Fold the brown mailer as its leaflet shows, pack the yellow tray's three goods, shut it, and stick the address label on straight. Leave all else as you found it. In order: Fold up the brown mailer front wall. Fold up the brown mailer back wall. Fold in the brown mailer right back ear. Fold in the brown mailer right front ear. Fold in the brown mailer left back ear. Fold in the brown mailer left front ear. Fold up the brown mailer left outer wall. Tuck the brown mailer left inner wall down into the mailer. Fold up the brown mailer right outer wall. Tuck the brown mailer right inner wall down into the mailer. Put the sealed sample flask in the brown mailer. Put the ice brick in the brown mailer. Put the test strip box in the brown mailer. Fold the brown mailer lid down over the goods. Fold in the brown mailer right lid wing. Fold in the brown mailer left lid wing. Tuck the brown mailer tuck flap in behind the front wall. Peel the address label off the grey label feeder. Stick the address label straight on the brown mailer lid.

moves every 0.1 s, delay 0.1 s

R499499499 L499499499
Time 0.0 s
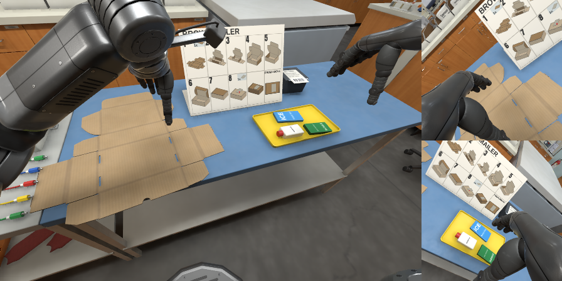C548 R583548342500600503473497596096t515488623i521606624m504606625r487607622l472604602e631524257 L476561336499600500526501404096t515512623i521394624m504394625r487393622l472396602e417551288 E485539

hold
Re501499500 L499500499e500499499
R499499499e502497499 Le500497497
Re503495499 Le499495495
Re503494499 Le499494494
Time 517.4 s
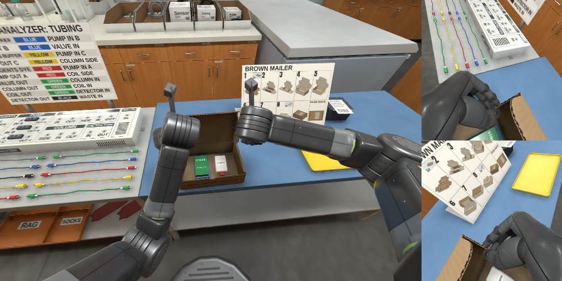C547 R525602360459571557591530528000t516536624i523550625m504552624r487551621l472549609e596573306 L471601353526570566595468496000t515462624i522448625m504447624r488448620l472449610e460619274 E497546

hold
hold
R497500498501499502500 L501500499501501499500
R497501496503499502500 L502501497503501499500e493503496
R497502494504499502500 L502503495504501500500e489506493
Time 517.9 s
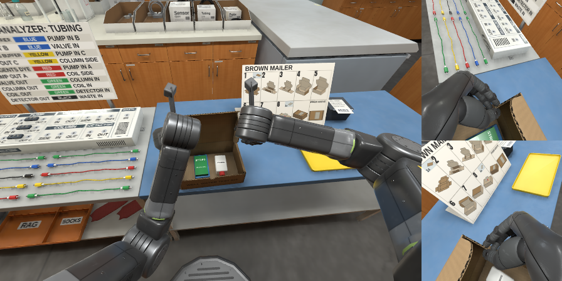C547 R525602359458570558591530529000t516536624i523550625m504552624r487551621l472549609e596573305 L471602353526569567595468497000t515462624i522448625m504447624r488448620l472449610e459620273 E497546

R496503493505499502500 L502504494505501500500e488507492
R496504493505499502500 L502504494505502500500e490508490
R497504494506499502500 L502504494506502500500e490507490
R497504494506499502500e502512494 L502505495506501500500e488507490
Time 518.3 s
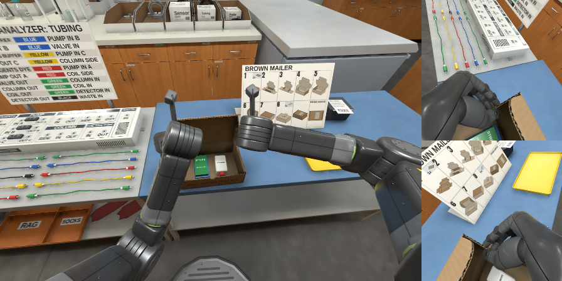C547 R525603358458566562591529530000t516537624i523551626m504552624r487551621l472549609e597575304 L471603351525565572595470495000t515462624i522448625m504447624r488448620l472449610e454622270 E497546

R497505494505499502500e502515493 L502505495505501500500e487506491
R497505494505499501500e501516492 L502505495505501500500e486505492
R497505494505499501500e502514492 L502505495505502500500e485505492
R497505494505498502500e502514492 L502506495505502500500e486506491
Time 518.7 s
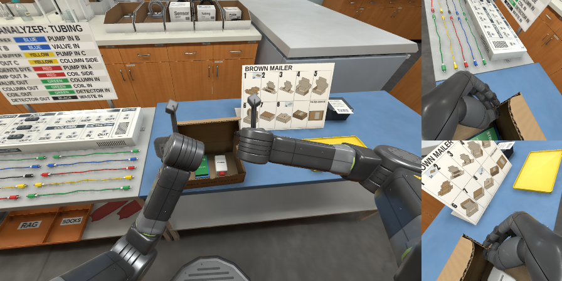C547 R525604356458561567591528532000t516537624i523551626m504552624r487551621l472549609e598581302 L471604349524560576595471493000t515462624i522448625m504447624r488448620l472449610e449624267 E497546

R497506494505498502500e503514491 L502506495505502500500e489506489
R497506494506498502500e503514491 L502506495505501500500
R497506494506499501500e502514491 L503506495505501500500t503481493i498509496
R498506494505499501500i497487495r500498499e502514490 L502506495505502500500
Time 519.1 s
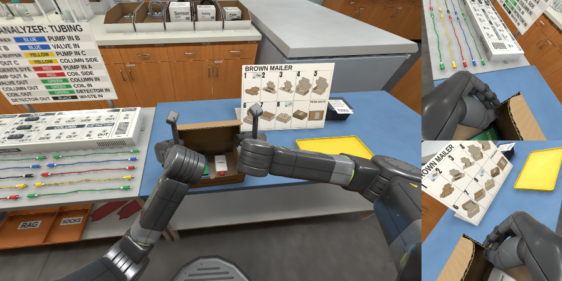C547 R525606354457555572590526534000t516537624i523551626m504553625r487551622l472549609e599585299 L472605347523555580596473491000t515462624i522448625m504446624r488448620l472449610e446626264 E497546

R498506495505498501500e502513489 L502506496506502500500
R498506495505498501500e503513489 L502506496506502500500
R497507495505498501500e502513489 L502507496505501500500
R497507496505499501500e502513489 L501507496505501500500
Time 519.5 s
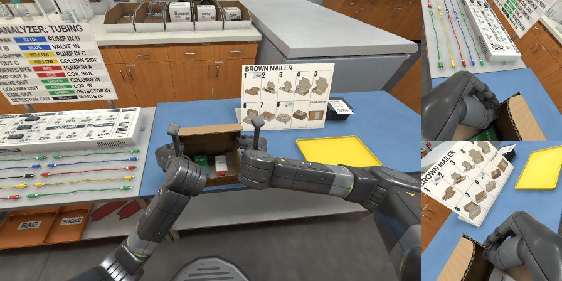C547 R526607352456549575590524536000t515537624i522551626m504553625r487551622l472549609e600591295 L472607346523548585596474488000t515462624i520448625m504446624r488448621l472449610e443628259 E497546

R497507496505499501500e502512489 L501507496505501500500
R497507496505498501500e502512489 L501507496505502500500
R497507496505498501500e502513489 L501507496505502500500
R497508496505498501500e502513488 L501508497505502500500
